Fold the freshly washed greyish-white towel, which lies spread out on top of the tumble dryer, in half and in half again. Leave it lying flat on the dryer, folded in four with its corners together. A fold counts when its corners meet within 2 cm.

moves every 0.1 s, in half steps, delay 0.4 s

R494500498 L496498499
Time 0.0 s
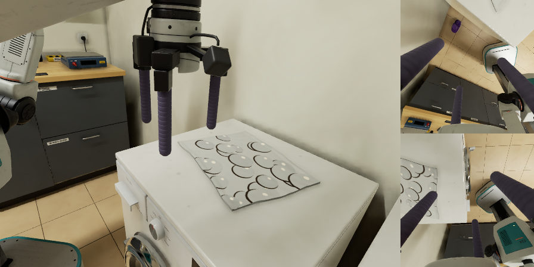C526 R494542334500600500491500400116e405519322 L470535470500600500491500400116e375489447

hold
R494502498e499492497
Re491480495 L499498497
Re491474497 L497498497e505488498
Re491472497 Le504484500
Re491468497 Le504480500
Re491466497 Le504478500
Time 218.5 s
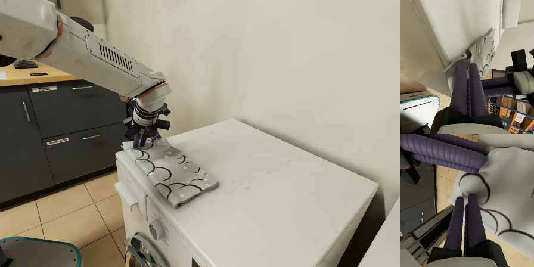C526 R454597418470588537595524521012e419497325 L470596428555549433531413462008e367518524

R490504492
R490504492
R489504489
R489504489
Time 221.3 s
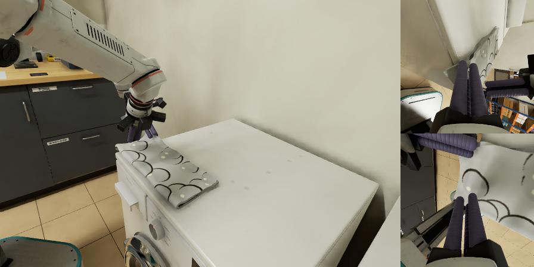C526 R452587413471589535595523521012e416488320 L466596432554553434534415459008e363512524

R529488474492500493500
R523492479493500495500
R511496487495500496500
R501498496
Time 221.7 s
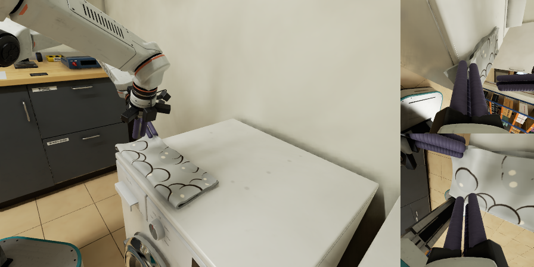C526 R459582408477593528597518519012e414484321 L466596432554553434534415459008e363512524

hold
hold
R503494486500496500504 L499496497500500500515
R510488474499494497503 L500494496500500500505
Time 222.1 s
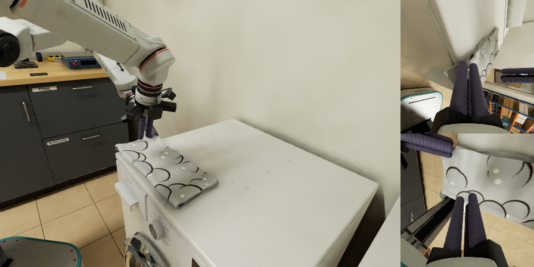C526 R462582405480595524597516518012e413483322 L466596432554553434534415459008e363512524

R513484464500492496500 L499492497
R515482461499490497500 L496492499500500500496
R517482459497488497503 L497492497
R519482456498488495506 L497492497500500500512
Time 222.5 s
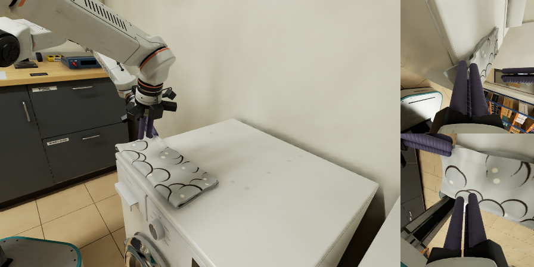C526 R464581403480595523597515521016e413483321 L467595432554553434534415459024e364512524

R523480451498488495500 L496492500
R524478447498486495503 L496492500501500498505
R525478445498486495500 L496492500
R526480441498486495503 L495492502500500500505
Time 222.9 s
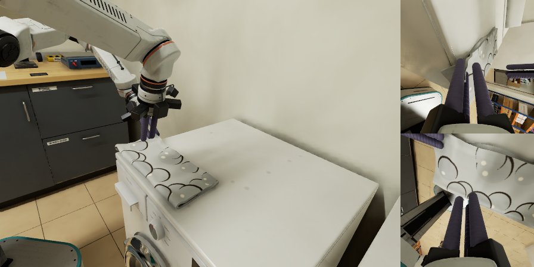C526 R468577394481596521595512529021e413481316 L467594431554553434534415459025e364511524

R527482440498484495500 L492490505
R527484438496484494504 L491490507500500500505
R523488444495486496500 L489490507e494490500
R519490454497488497500 L489492507e501478496
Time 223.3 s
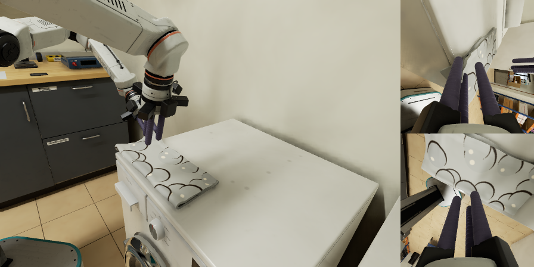C526 R474573382483597517592509539027e412481310 L466593432554553434534415459035e363510524

R519494456498488495503 L491492507500500500505e507472492
R521494450498486495500 L491494507e507472492
R521494444498486495504 L492494505500500500505e508470490
R525494439498486495500 L490494505502500501500
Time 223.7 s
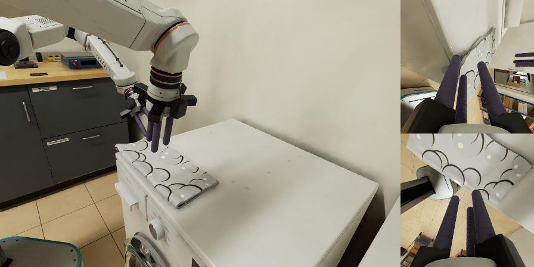C526 R480570370484598513587507548031e412481306 L465591433554553434534415459040e361507524

R529498434498484495504 L488494504502500501505e508474490
R530500432496482494500 L489494502
R528500431496482492504 L487500501502500501505e510476491
R526498435496482492500 L485498501
